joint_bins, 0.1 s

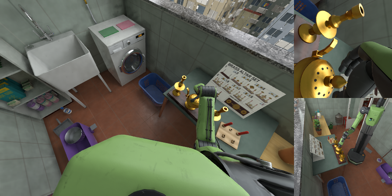R joints 11 14 99 -72 -27, 544 -302 261, 6 -50 -87, 95 30 -11, 41, tips 15 18 124, 24 75 125, 6 75 125, -10 40 65. Torso joints 852. Base. Camera 114 12 888, 47 9 -88, 18 -98 0

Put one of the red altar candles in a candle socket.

132 131 133 118 135 87 129 134 127 128 125 128 128 125 127 128 128 127 128 128 128 128
